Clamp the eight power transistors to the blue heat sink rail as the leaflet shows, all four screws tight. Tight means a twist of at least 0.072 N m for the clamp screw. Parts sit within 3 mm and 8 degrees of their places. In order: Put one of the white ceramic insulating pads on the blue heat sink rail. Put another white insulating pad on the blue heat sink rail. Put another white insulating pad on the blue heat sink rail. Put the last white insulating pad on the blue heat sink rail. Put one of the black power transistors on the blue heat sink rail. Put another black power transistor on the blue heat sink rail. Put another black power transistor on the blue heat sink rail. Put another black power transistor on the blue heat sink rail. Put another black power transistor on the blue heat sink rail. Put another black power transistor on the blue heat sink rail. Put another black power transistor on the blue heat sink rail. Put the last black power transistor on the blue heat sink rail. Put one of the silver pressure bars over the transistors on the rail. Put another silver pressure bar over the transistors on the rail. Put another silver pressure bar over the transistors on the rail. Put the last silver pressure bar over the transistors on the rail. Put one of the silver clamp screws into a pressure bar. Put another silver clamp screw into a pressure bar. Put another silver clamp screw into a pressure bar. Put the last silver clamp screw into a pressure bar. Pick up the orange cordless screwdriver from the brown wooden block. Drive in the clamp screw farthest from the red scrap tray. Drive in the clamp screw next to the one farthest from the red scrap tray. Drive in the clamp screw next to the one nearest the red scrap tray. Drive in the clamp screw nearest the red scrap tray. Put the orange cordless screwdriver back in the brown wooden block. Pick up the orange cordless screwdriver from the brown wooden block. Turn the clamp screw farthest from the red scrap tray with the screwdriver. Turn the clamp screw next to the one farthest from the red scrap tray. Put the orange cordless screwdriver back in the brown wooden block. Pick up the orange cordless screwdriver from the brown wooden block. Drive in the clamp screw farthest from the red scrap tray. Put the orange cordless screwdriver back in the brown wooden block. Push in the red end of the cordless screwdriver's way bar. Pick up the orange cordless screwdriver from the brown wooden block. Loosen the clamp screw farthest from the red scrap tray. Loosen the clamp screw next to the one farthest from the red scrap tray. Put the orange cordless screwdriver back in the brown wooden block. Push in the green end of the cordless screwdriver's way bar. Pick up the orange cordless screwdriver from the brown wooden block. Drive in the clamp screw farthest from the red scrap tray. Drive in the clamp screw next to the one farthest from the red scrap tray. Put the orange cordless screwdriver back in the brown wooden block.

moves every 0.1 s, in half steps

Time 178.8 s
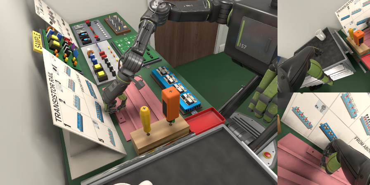C542 R460653392500600500409500459000t517534606i519553608m506543574r490541566l479539560e510588473 L559577325500600500587500549096t515512623i521394624m504394625r487393622l472396602e626585315

Rt500503498i500498498m500500498r500500498l500500498
Ri500498499m500500497r500500497
Rm500500497r500500497l501500497
Rm500500497r500500497
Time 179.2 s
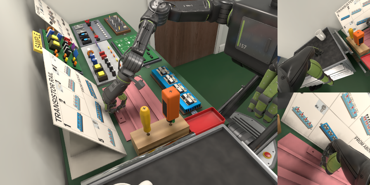C542 R460653392500600500409500459000t517537605i519551607m506543571r490541563l479539557e510588473 L559577325500600500587500549096t515512623i521394624m504394625r487393622l472396602e626585315

Rt500502500i500499500m500500497r500500497l501500498
Ri500499499m500500497l500500498
Rt500502500i500498499m500500497r500501498l500501498
R501492502m500501498r500501498
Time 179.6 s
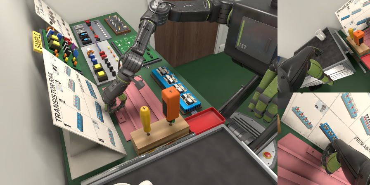C542 R460653392500600500409500459000t517538605i519550607m506544567r490541560l479540554e510588473 L559577325500600500587500549096t515512623i521394624m504394625r487393622l472396602e626585315

R501484502l500501499
R507470504t500502500r500501499
R517458507
R537450515e503462524
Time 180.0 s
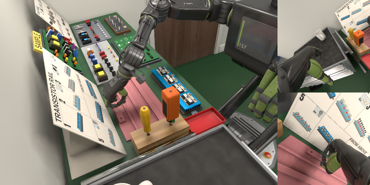C542 R462646393500600500409500460000t517539606i519550607m506544566r490542559l479541554e511585475 L559577325500600500587500549096t515512623i521394624m504394625r487393622l472396602e626585315

R561448525t501502499e505454539
R579454530e506458543
R586466528i500498499e507466540
R587476529e508472536
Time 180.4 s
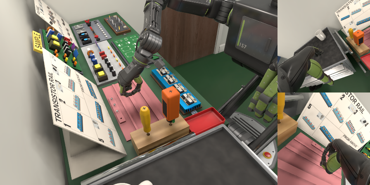C542 R480638399499600499409499459000t518539605i519550607m506544566r490542559l479541554e512575484 L559577325500600500587500549096t515512623i521394624m504394625r487393622l472396602e626585315

R592482534e509474534
R595486537e509476534
R593490537e508480528
R591498538e508484521
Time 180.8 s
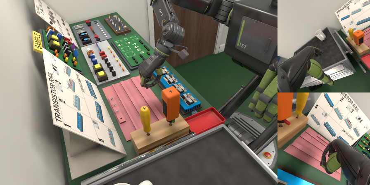C542 R500635406499600499409499460000t518539605i519550607m506544566r490542559l479541554e514570491 L559577325500600500587500549096t515512623i521394624m504394625r487393622l472396602e626585315

R589502537
R591508538
R590516535
R577526529e501496490
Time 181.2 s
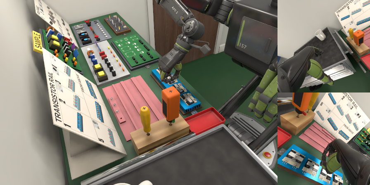C542 R519638414499600499409499459000t518539605i519550607m506544566r490542559l479541554e515568494 L559577325500600500587500549096t515512623i521394624m504394625r487393622l472396602e626585315

R552532520
R528524511
R513512506
hold
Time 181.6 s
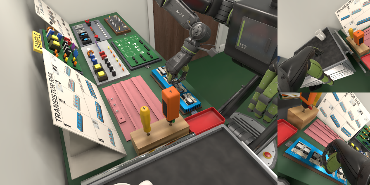C542 R524642416500600500409500459000t518539605i519550607m506544566r490542559l479541554e515569491 L559577325500600500587500549096t515512623i521394624m504394625r487393622l472396602e625585315

hold
hold
R480480492t500501500i500499500m500500501
R455464482t500498500i499504500m500500502r500500502l500500502
R428464474t500494502i499510500m500499507l500499504
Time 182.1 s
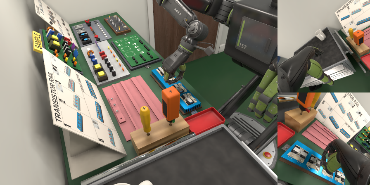C542 R519639414500600500409500460000t518538606i519551607m506544567r490542559l478541554e515568493 L559577325500600500587500549096t515512623i521394624m504394625r487393622l472396602e625585315

R409474470t500493501i499511500r500497504e499502504
R399484467i499508501m500500505r500498504e497506495
R399490467l500500502e493512488
R398500465r500500502e490520476
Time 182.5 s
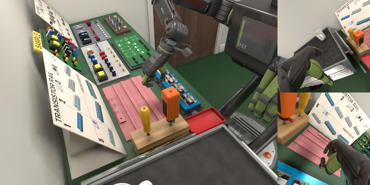C542 R498635406501600500409501460006t518532607i518562608m507544574r490540564l478539558e514570492 L559577325500600500587500549096t515512623i521394624m504394625r487393622l472396602e626585315

R396506462r500500502e490524465
R398514463l501500501e490528457
R400518464r500501501e492530452
R406528465
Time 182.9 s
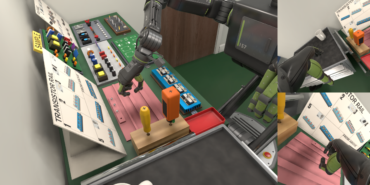C542 R475638398501600500409501459007t518531607i518563608m507544574r490540566l479539560e512575483 L559577325500600500587500549096t515512623i521394624m504394625r487393622l472396602e626585315

R416540468
R438548477
R466548488
R487532494
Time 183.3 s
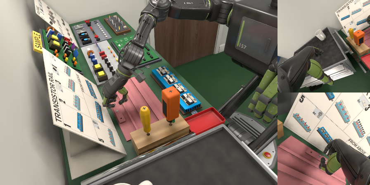C542 R461647393501600500409501459007t518531607i518563608m507544574r490540566l479540560e511585474 L559577324500600500587500549096t515512623i521394624m504394625r487393622l472396602e626585315

hold
hold
hold
R499508504
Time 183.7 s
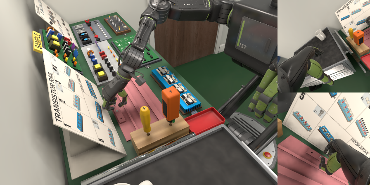C542 R461649392500600500409500459007t518531607i518563608m507544574r490540566l479540560e511586473 L559577325500600500587500549096t515512623i521394624m504394625r487393622l472396602e626585315

R497520503
R497522503
R499516502e500506494
R501508502e501498496
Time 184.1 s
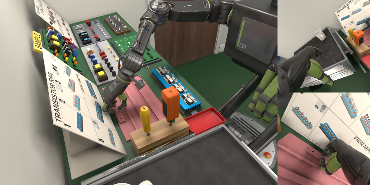C542 R460654392500600500409500459007t518531607i518563608m507544574r490540566l479540560e510588473 L559577325500600500587500549096t515512623i521394624m504394625r487393622l472396602e626585315

hold
hold
hold
Rt500505500i500495500
hold
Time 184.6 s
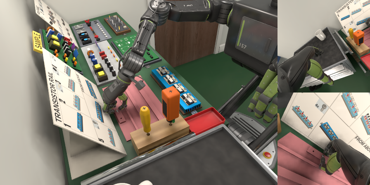C542 R460654392500600500409500459003t518534607i518560608m507544574r490540566l479540560e510587473 L559577325500600500587500549096t515512623i521394624m504394625r487393622l472396602e626585315

Ri501495500
Ri501495500
Rt500501500i501495500
Rt500497500i500495500
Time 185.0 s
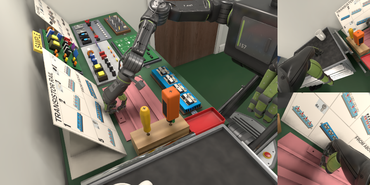C542 R460654392500600500409500459000t517536607i519556608m507544574r490540566l479540560e510587473 L559577325500600500587500549096t515512623i521394624m504394625r487393622l472396602e626585315

Rt500500498i500499498r500500499l500500499
Rt500502498i500499498m500500497r500500497l500500497
hold
Rt500503499i500497499m500500497r500500497l500500497
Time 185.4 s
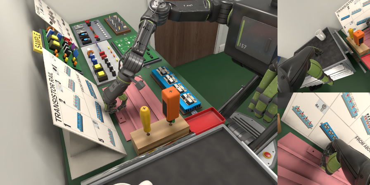C542 R460654392500600500409500459000t517535606i519554607m507544572r490540564l479540557e510587473 L559577325500600500587500549096t515512623i521394624m504394625r487393622l472396602e626585315

Rt500502500m500500497r500500497
Rm500500497l500501498
Rr499501498
R501494502
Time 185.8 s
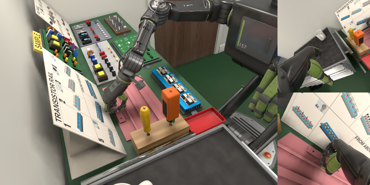C542 R460654392500600500409500459000t517535606i519554607m507544569r490541561l479540555e510587473 L559577325500600500587500549096t515512623i521394624m504394625r487393622l472396602e626585315

R501484504
R505468506
R514452508
R535446515
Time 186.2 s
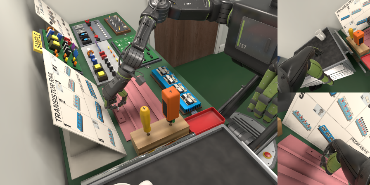C542 R462648393500600500409500460000t517535607i519554607m507544568r490541560l478541555e511584475 L559577325500600500587500549096t515512623i521394624m504394625r487393622l472396602e626585315

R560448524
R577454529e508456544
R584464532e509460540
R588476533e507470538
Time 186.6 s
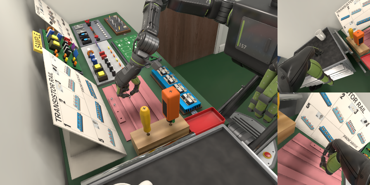C542 R477638399499600499409499460000t517535607i519554607m507544568r490541560l478541555e512575484 L559577325500600500587500549096t515512623i521394624m504394625r487393622l472396602e626585315

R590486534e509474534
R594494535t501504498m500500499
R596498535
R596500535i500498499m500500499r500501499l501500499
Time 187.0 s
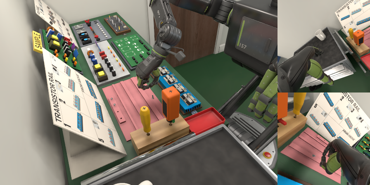C542 R497636406499600499409499460000t518538605i519552606m507544568r490541560l478541555e514571491 L559577325500600500587500549096t515512623i521394624m504394625r487393622l472396602e626585315

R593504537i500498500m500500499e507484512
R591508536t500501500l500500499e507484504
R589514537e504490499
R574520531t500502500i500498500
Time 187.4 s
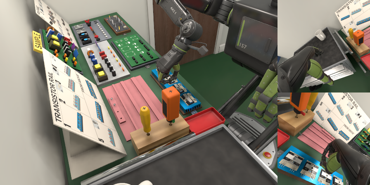C542 R517638413499600499409499460000t518538605i519551607m507544567r490542559l478541554e515568493 L559577325500600500587500549096t515512623i521394624m504394625r487393622l472396602e626585315

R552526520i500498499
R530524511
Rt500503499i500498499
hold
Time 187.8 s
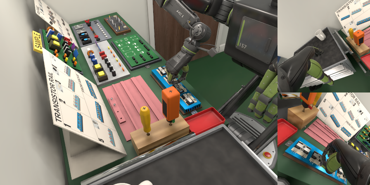C542 R524643416500600500409500459000t518539606i519551607m507544567r490542559l478541554e514569491 L559577324500600500587500549096t515512623i521394624m504394625r487393622l472396602e626585315

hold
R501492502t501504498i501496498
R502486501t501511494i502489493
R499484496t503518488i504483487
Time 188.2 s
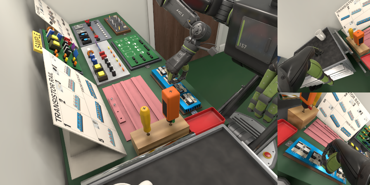C542 R525641416500600500409500460000t518539606i520550607m507544567r490542559l478541554e515569492 L559577325500600500587500549096t515512623i521394624m504394625r487393622l472396602e626585315

R496486486t503521486i504482486m500501498r500500498l501500499
R492490477t503522485i504482485r500501498l500501498
R492492472m500501497r500501498l500501498
R494494484r500501498
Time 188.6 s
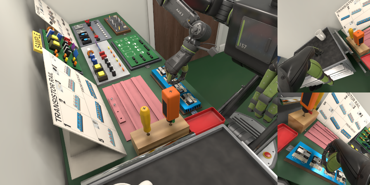C542 R523639411500600500409500460000t517540606i520550607m507545564r490543557l478542552e515568488 L559577325500600500587500549096t515512623i521394624m504394625r487393622l472396602e626585315

R499496496i504482485
hold
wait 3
Rt503517489i503485490
Rt503512500i500495504m500499501
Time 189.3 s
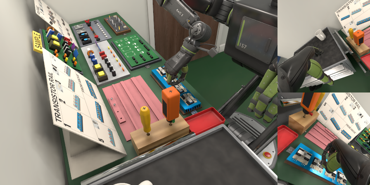C542 R523639410500600500409500459000t517540606i520550607m507545563r490543556l478542551e515568487 L559577325500600500587500549096t515512623i521394624m504394625r487393622l472396602e626585315

Rt499490515i496520518m500499505r500499502l500499501
Rt498463518i495543518m499498507r500499504l501498503
Rt494448510i497550507m499499509r500499506l501498506
Rt499460502i500533498m500500506r500499504l500499504
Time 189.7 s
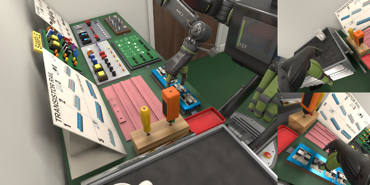C542 R523639410500600500409500459044t515508626i515591627m506543571r490542560l479540555e515568488 L559577325500600500587500549096t515512623i521394624m504394625r487393622l472396602e626585315

Ri501515496l500500502
Rt501494499i500505499r500500502l500500502
Rt500498499m500500501r500500502
Rr500500502
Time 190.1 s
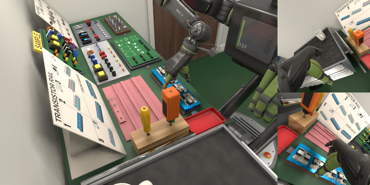C542 R523639410500600500409500459072t515488623i515606624m507544574r490541564l478539558e515568488 L559577325500600500587500549096t515512623i521394624m504394625r487393622l472396602e626585315

R498492493498500499500t500512502i500482502r500499502l501500502
R491478474494500498500t500516502i500483502r500499502
R482472451487500496500i500486500e502496486
R474478427478500491500i500490500e498508479
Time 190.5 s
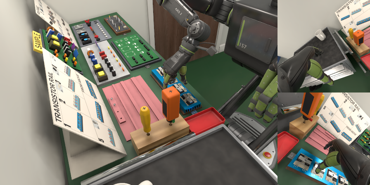C542 R521636404502600495409500460049t515502626i515588625m506543574r490540566l479539560e515567486 L559577325500600500587500549096t515512623i521394624m504394625r487393622l472396602e626585315

R468492413472500487500i500488500
R463506409471500487500t500502498i500488500
R463526414471500487500t500507499i500488500
R467544421468500488500t500510500i500488500
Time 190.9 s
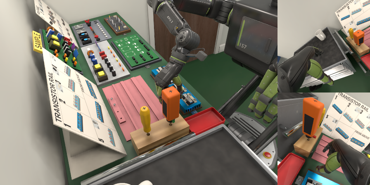C542 R513637384511596475409500459036t515507625i515574625m506543574r490540566l479539560e512575479 L559577324500600500587500549096t515512623i521394624m504394625r487393622l472396602e626585315

R476554441472502489500t500511500i500488500e487558479
R486554469481502492500t500511500i500494500
R495540488489500497500t500510500i500495500
Rt500511500
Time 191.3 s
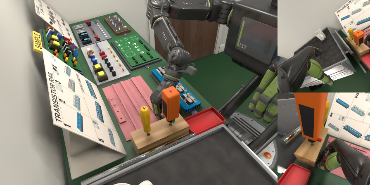C542 R510648374517591462408500460018t515521625i515563626m506543574r490540566l479539560e510586476 L559577324500600500587500549096t515512623i521394624m504394625r487393622l472396602e626585315

R501502502t500512500
Rt500505499i501494498m500500499l500500499
R501500502t501514495i503484494m500500497r500500498l500500498
Rt500503499i500497499m499500500r499500500l500499500
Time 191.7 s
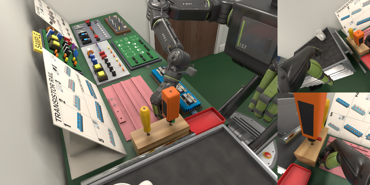C542 R510648374517591461408500460001t515533623i517554623m507544573r490540566l479539559e510587476 L559577325500600500587500549096t515512623i521394624m504394625r487393622l472396602e626585315

Rt501510498i501495499m500500499r500500498l500500499
R499500502t502514496i502491496m500500497r500500497l500500497
Rt501515495i502488495l501500497
Rt499493503i498510503m500500503r500500502l500500502
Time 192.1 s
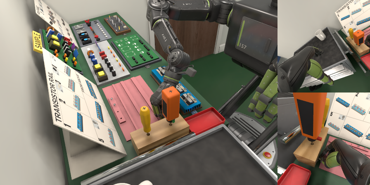C542 R510649374517591461408500460000t516541622i518551623m506544570r490540563l479539556e510587476 L559577325500600500587500549096t515512623i521394624m504394625r487393622l472396602e626585315

Rm500499503r500500502
Rm500500502r500500502l500500502
Rt500496500i499504500m500500501r500500501l500500501
R502502499t500498500
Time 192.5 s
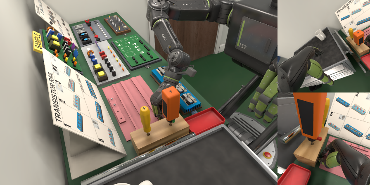C542 R510649374517591461408500460004t515533625i516560625m506543574r490540565l478539559e510587476 L559577325500600500587500549096t515512623i521394624m504394625r487393622l472396602e626585315

R504508495i500502500
R503510497
R502510501
R501508502
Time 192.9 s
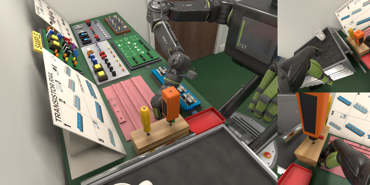C542 R510651373517591461408500460006t515532625i516562625m506543574r490540566l478539560e510589475 L559577324500600500587500549096t515512623i521394624m504394625r487393622l472396602e626585315

R501506504
hold
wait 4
R501496502
hold
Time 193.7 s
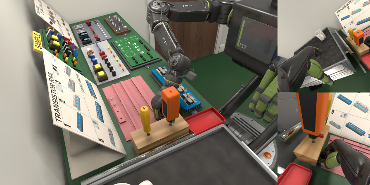C542 R510652373517591461408500460006t515532625i516562625m506543574r490540566l478539560e510589475 L559577325500600500587500549096t515512623i521394624m504394625r487393622l472396602e626585315

hold
hold
R500502500
R501506498502498499500
R502508499
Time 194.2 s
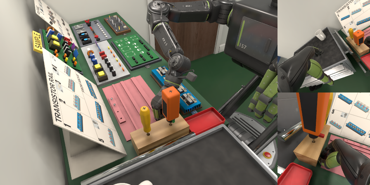C542 R510653373517591462409500459006t515532625i516562625m506543574r490540566l478539560e510590474 L559577325500600500587500549096t515512623i521394624m504394625r487393622l472396602e626585315

R502506501500500500500
hold
hold
hold
Rt500506500i500496500
